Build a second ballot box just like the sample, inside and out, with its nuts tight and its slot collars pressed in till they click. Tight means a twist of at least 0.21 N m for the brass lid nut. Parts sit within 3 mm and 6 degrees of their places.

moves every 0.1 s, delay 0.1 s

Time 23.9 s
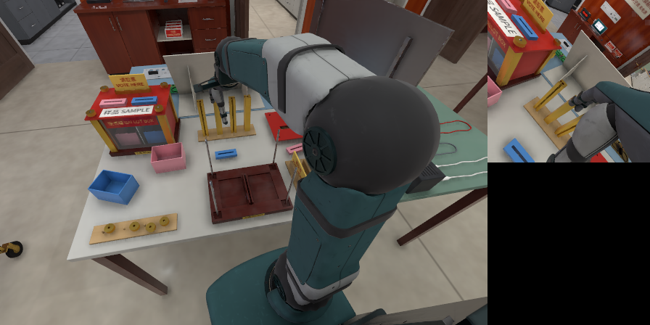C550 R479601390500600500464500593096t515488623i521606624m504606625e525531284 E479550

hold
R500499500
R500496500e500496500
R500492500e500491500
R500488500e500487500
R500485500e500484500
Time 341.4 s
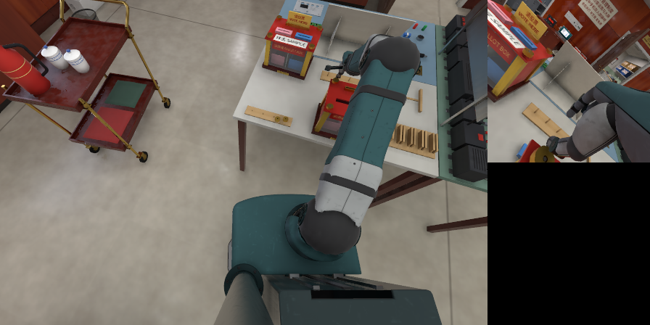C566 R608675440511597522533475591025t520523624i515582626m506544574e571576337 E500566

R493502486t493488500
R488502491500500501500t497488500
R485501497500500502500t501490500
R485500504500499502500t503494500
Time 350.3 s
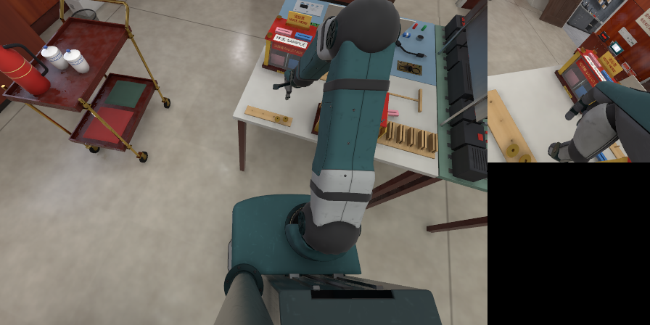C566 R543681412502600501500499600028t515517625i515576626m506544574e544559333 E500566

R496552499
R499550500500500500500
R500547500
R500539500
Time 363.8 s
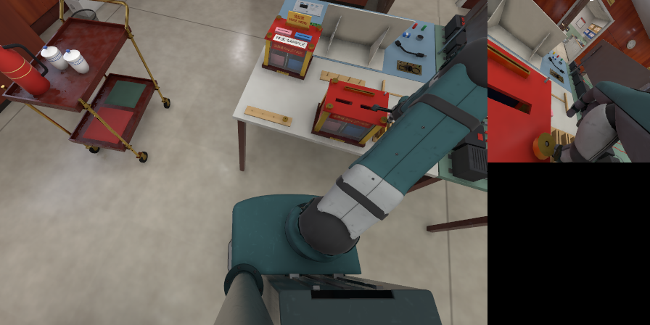C566 R648675381519597516564476573034t509514623i515582625m506543574e588558314 E500566

R488500509502500502500t505495501
R492499513502500502500t506499501
R500500515t508503501
R507500514t507507501
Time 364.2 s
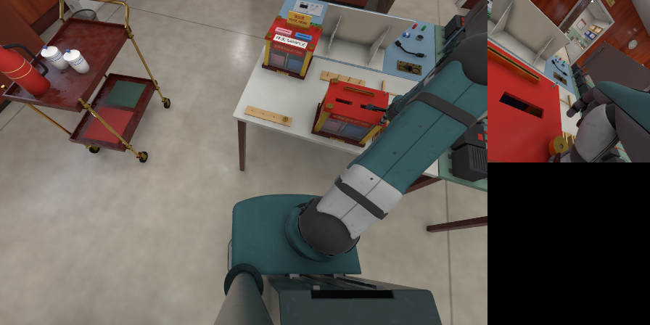C566 R644675385517597518564476573045t511503624i515582625m506543574e587559316 E500566

R511500510t505510501
R514500504t502511500
R515500497499501498500t499510500
R514500492498500498500t493508500
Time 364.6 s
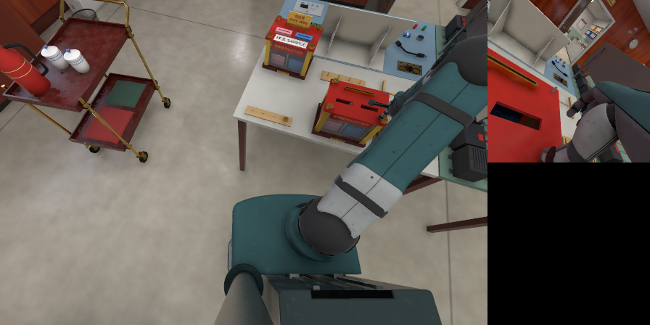C566 R648675387517597517565476572040t525508624i515582625m506543574e589561316 E500566

R509500487498500498500t489505500
R501501485t488498500
R493501487t491493500
R489501491t494490500
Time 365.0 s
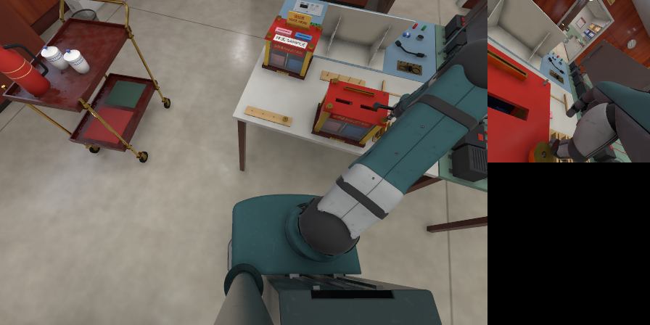C566 R651675383519597516565476572027t515521624i515582625m506543574e589559314 E500566

R486502496t498489500
R485501502501499501500t502489500
R487501508502500502500t505492501
R492500513502500502500t508496501
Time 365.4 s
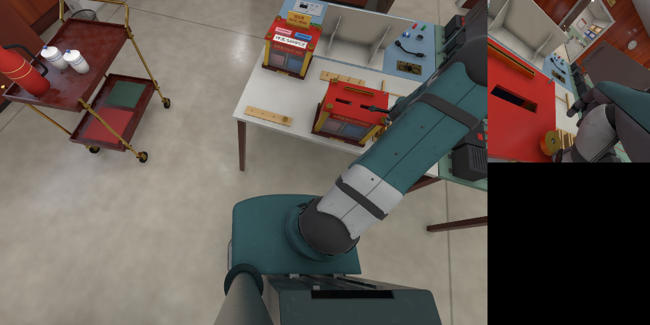C566 R645675382518597517564476573040t506508623i515582625m506543574e587558315 E500566

R499500515t509501501
R506500514501500501500t508506501
R511500509500500500500t504508501
R514500503499500499500t501508500
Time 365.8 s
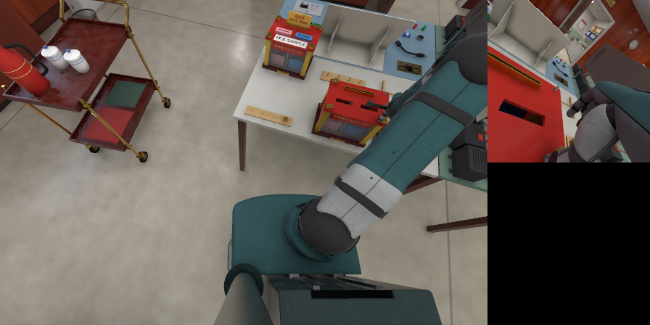C566 R645675387516597518564476573043t518505624i515582625m506543574e588560316 E500566

R515500497499501498500t498507500
R513500491499501498500t493506500
R508500487498500498500t489503500
R502501485t488497500
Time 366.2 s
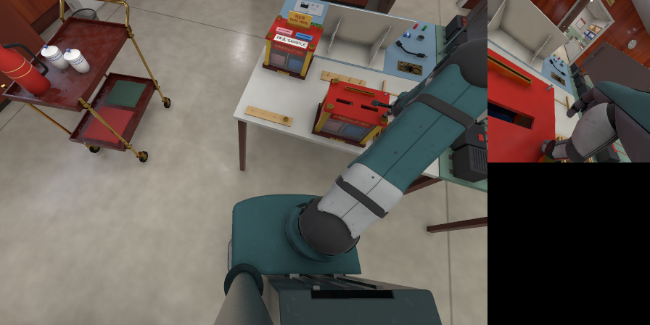C566 R651675385518597517565475572030t523518624i515582625m506543574e589560314 E500566

R498502490499500499500t491493500
Rt495491500
R500500500t498493500
Rt500494500
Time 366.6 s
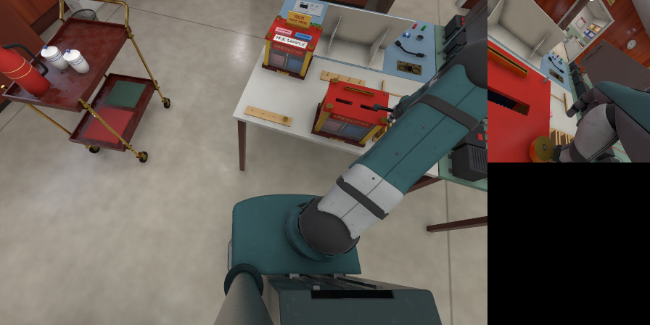C566 R651675382519597515564476573034t511514624i515582625m506543574e590560314 E500566

R499500498t502495500
R495500496t503497500
R490500494t504498500
R487500497501500501500
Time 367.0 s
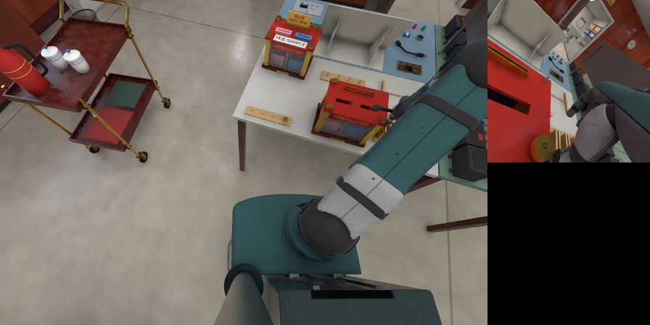C566 R650675381519597515564476573039t511509624i515582625m506543574e589558314 E500566

R487500502t504500501
R491500503501500501500t505502501
Rt506504501
hold
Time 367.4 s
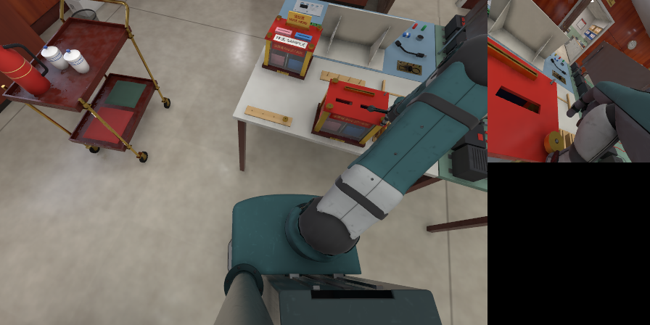C566 R645675381518597517564475573041t514507624i515582625m506543574e587557314 E500566

R501500501t502505500
R500500502
R497500507500500501500t500505500
R496500512501500501500
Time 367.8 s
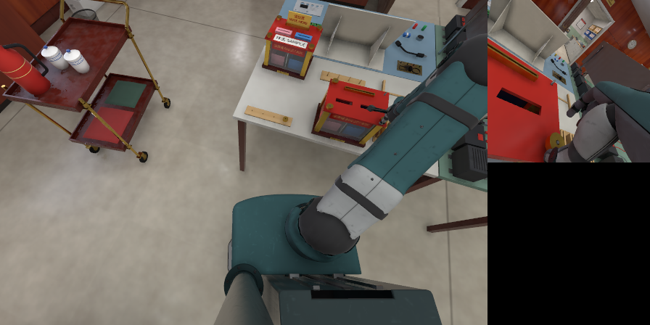C566 R645675382518597517564476573040t516509625i515582625m506543574e587558314 E500566

R501499514501500501500t500506500
R506500514t500507499
R511500510
R514500504500500499500t497507499
